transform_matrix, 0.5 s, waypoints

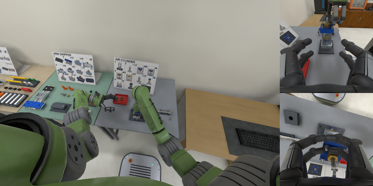R 419 54 149, 0 0 -100, -25 97 0, 0, tips 18 -6 130, 18 4 130, -18 11 131, -18 -12 131. L 461 258 159, 0 -97 -26, -100 0 0, 72, tips 18 44 147, 18 -44 147, -18 -43 147, -18 44 146. Base. Camera 107 12 839, 58 8 -81, 14 -99 0
right matrix: -0.967 -0.254 0.004 0.419 -0.254 0.967 0.000 0.054 -0.004 -0.001 -1.000 0.149; gripper: 0.000; thumb: 0.018 -0.006 0.130; index: 0.018 0.004 0.130; middle: -0.018 0.011 0.131; ring: -0.018 -0.012 0.131
left matrix: 0.000 -1.000 0.000 0.461 -0.256 0.000 -0.967 0.258 0.967 0.000 -0.256 0.159; gripper: 0.072; thumb: 0.018 0.044 0.147; index: 0.018 -0.044 0.147; middle: -0.018 -0.043 0.147; ring: -0.018 0.044 0.146
base: 0.000 0.000 0.000

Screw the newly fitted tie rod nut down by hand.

right matrix: -0.966 -0.259 0.001 0.417 -0.259 0.966 0.001 0.055 -0.001 0.001 -1.000 0.148; gripper: 0.015; thumb: 0.018 -0.016 0.131; index: 0.018 0.015 0.130; middle: -0.018 0.016 0.131; ring: -0.018 -0.015 0.131
left matrix: 0.000 -1.000 0.000 0.461 -0.256 0.000 -0.967 0.259 0.967 0.000 -0.256 0.160; middle: -0.018 -0.044 0.147; ring: -0.018 0.044 0.147
